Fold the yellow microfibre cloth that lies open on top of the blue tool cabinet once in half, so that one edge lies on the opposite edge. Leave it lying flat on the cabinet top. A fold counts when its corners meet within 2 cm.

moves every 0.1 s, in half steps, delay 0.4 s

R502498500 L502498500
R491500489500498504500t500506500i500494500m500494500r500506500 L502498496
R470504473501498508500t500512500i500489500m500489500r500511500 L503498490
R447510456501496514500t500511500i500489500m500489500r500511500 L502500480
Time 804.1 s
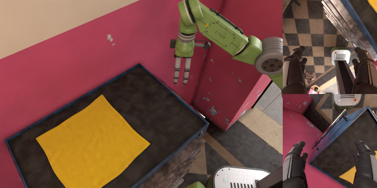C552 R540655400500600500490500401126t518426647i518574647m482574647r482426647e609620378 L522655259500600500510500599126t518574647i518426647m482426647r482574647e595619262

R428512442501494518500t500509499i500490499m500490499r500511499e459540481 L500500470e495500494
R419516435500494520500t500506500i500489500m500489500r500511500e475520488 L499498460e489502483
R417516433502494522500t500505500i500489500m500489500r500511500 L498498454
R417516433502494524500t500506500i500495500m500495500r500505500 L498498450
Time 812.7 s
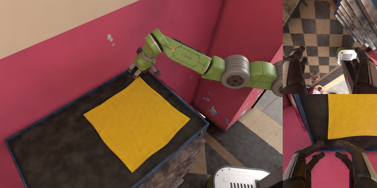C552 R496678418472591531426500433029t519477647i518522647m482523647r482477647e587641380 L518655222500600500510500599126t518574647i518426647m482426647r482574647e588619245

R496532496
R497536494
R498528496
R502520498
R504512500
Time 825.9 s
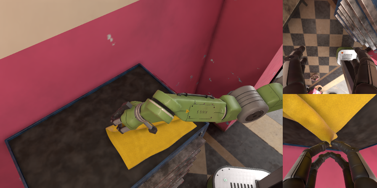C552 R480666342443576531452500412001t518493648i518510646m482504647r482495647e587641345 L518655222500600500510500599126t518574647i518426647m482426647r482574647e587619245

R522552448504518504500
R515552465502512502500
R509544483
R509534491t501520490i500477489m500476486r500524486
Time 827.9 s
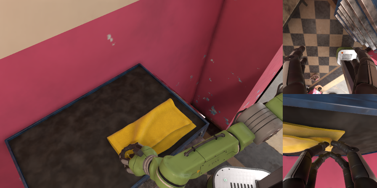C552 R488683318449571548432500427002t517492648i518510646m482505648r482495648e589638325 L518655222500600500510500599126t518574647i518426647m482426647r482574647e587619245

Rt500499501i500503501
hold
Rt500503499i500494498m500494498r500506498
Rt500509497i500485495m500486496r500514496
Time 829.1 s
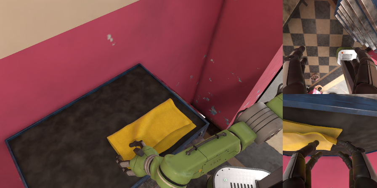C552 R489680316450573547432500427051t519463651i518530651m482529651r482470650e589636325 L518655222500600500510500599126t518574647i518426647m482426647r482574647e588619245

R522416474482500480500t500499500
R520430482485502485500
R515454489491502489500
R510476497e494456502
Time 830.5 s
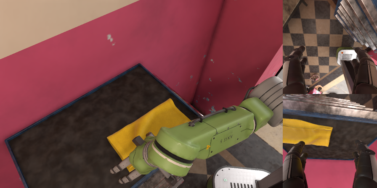C552 R497651304469590529431500427126t519426647i518574647m482574647r482426647e584606323 L518655222500600500510500599126t518574647i518426647m482426647r482574647e588619245

R526504528500502500500t500509500i500492500m500491500r500508500
R535510539500504500500t500512500i500489500m500488500r500512500
R540510545500506500500t500511500i500489500m500489500r500511500
R542512550t500508500i500490500m500489500r500511500
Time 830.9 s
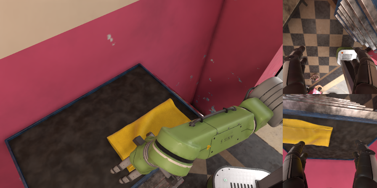C552 R497651305469590529432500427126t519426647i518574647m482574647r482427647e584606323 L518655222500600500510500599126t518574647i518426647m482426647r482574647e588619245

R542512550500506498500t500506500i500490500m500489500r500511500
R542514548500506498500t500505500i500490500m500489500r500511500
R540514547502506498500t500505500i500490500m500489500r500511500
R540514547502506498500t500507500i500490500m500489500r500511500
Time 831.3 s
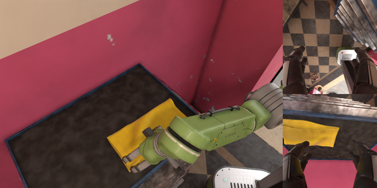C552 R504653312469590529430499429106t519439647i518561647m482561647r482439647e589617327 L518655222500600500510500599126t518574647i518426647m482426647r482574647e588619245

R540514547502506498500t500508500i500489500m500489500r500511500
R540516547500506498500t500509500i500489500m500489500r500511500
R540518547500506498500t500508500i500489500m500488500r500512500
R538518547502506498500t500508500i500488500m500488500r500512500
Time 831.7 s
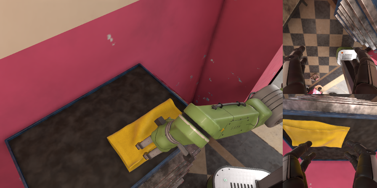C552 R512656322470591530427499431088t519446647i518550647m482548647r482452647e595626333 L518655222500600500510500599126t518574647i518426647m482426647r482574647e587619245

R538518547502506498500t500508500i500488500m500487500r500512500
R538518545500506498500t500511500i500488500m500494500r500506500
R538520545500506498500t500512500i500494500m500494500r500506500
R538522545502506500500t500512500i500495500
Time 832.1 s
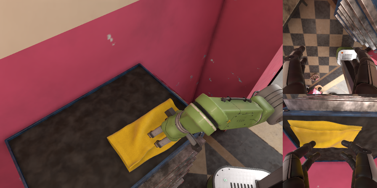C552 R520659331472591531425499434064t518456647i518537647m482534647r482466647e602633339 L518655222500600500510500599126t518574647i518426647m482426647r482574647e587619245

R538524545502506500500t500503499i500493498m500493498r500507498
R538524545500506498500t500512496i500480493m500481493r500519493
R536526545500506498500t500502499i500498499m500499499r500501499
R535528543500506498500t500510498i500490497m500490497r500510497
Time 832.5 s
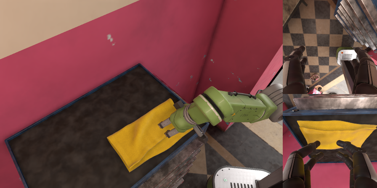C552 R527663340473591532423499437040t518469647i518525647m482525647r482475647e609639344 L518655222500600500510500599126t518574647i518426647m482426647r482574647e587619245

R535530541500506498500t500499502i500510503m500510503r500490503
R535530541500506500500
R535532539502506500500m500509503r500491503
R529530535
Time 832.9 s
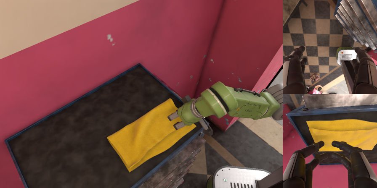C552 R535669349474591533420500439020t518478645i518514644m482515644r482485644e617645349 L518655222500600500510500599126t518574647i518426647m482426647r482574647e587619245

R524526528
R518522520
R513516515
R507508509
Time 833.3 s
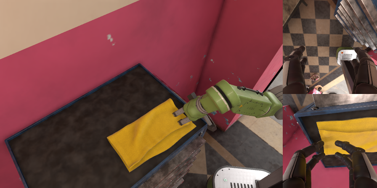C552 R542676357475590535418500443028t518478646i518522646m482522646r482478646e624651354 L518655222500600500510500599126t518574647i518426647m482426647r482574647e587619245

hold
hold
hold
hold
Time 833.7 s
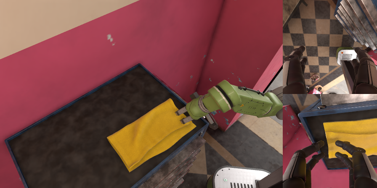C552 R545680361476590535418500443029t518478647i518522646m482523647r482477647e629655356 L518655222500600500510500599126t518574647i518426647m482426647r482574647e587619245

R502500500
R500500500
hold
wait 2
R502510502
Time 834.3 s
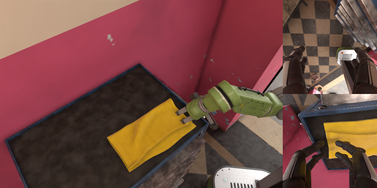C552 R545680361476590535418500443029t518478647i518522646m482523647r482477647e629655356 L518655222500600500510500599126t518574647i518426647m482426647r482574647e587619245

R500520504
R500522504
R500516504
R502510502
R502504502t500503500i500498500m500497500r500503500
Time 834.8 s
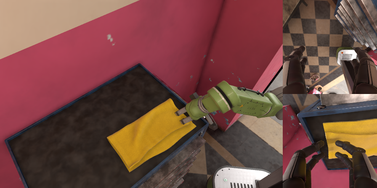C552 R545681361476590535418500443029t518478647i518522646m482523647r482477647e629656356 L518655222500600500510500599126t518574647i518426647m482426647r482574647e587619245

R500502500t500505500i500496500m500495500r500505500
R498500500t500505500m500495500r500505500
R498500500t500505500i500496501m500495500r500505500
R498500498t500505500i500496501m500495500r500505500
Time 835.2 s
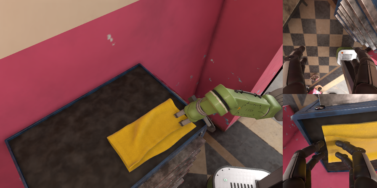C552 R544685361476590535418500443029t518478647i518522646m482523647r482477647e629658356 L518655222500600500510500599126t518574647i518426647m482426647r482574647e587619245

R498500498t500505500i500496500m500495500r500505500
R498500498t500505500i500495500m500494500r500505500
R496500500t500505500i500495500m500494500r500505500
R496500500t500505500i500495500m500494500r500505500
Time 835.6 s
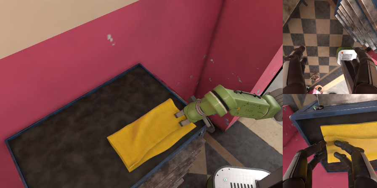C552 R544685361476590535418500443020t518483647i518519646m482518647r482482647e628658356 L518655222500600500510500599126t518574647i518426647m482426647r482574647e587619245

R498500500t500505500i500495500m500494500r500505500
R500500500t500506500i500495500m500494500r500506500
Rt500506500i500495500m500494500r500506500
Rt500507499i500494500m500494500r500506500
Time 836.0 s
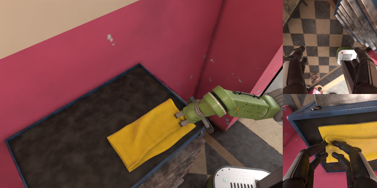C552 R543685360476590535418500443009t518489647i518514647m482511647r482488647e627658355 L518655222500600500510500599126t518574647i518426647m482426647r482574647e587619245

Rt500503498i500498499m500494499r500507499
Rt500511495i500488495m500488494r500512494
R500500502t500522488i500472485m500472483r500527484
R500486502t500531481i500460474m500460470r500539471
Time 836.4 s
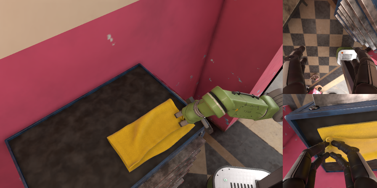C552 R542685359476590535418500443003t518492648i518511647m482506648r482493648e626657355 L518655222500600500510500599126t518574647i518426647m482426647r482574647e587619245

R500468504t500533479i500458471m500458468r500541469
R493446507t500532479m500459468
R485434511
R479426512
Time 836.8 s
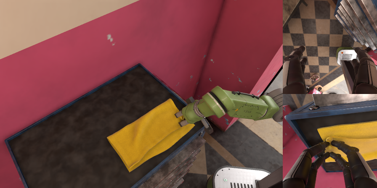C552 R542685359476590535418500443001t518493648i518510647m482505648r482494648e626657355 L518655222500600500510500599126t518574647i518426647m482426647r482574647e587619245

R475430512
R473442510
R479460508
R504490496
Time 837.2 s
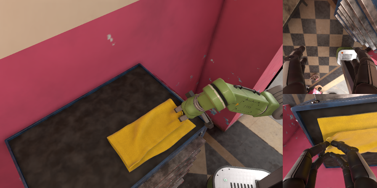C552 R540675360476590535418500443000t518494648i518510647m482504647r482495647e623652355 L518655222500600500510500599126t518574647i518426647m482426647r482574647e587619245

R532518483
R550544472
R555560470
R542566479
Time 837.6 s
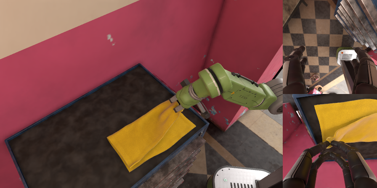C552 R534663362476591535418500443000t518494648i518510647m482504647r482495647e616643354 L518655222500600500510500599126t518574647i518426647m482426647r482574647e587619245

R525564488
R512554495
R506542498
R504522502
